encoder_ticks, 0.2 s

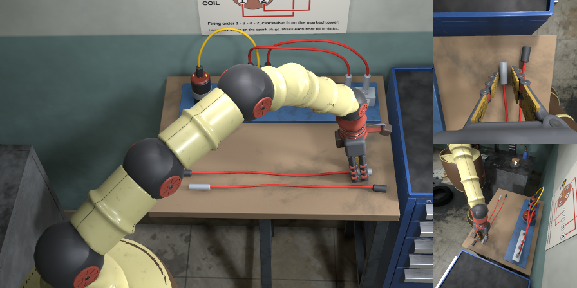R joints 58 67 1 69 -11 36 -131, 417 -681 954, -3 -17 -98, -99 15 1, 32. Torso joints 442. Camera -588 -288 2455, 61 -1 -79, -11 -99 -7
2709,2814,2058,2830,1917,2458,559,32,442

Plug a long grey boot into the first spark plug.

2709,2814,2060,2832,1916,2450,560,0,442
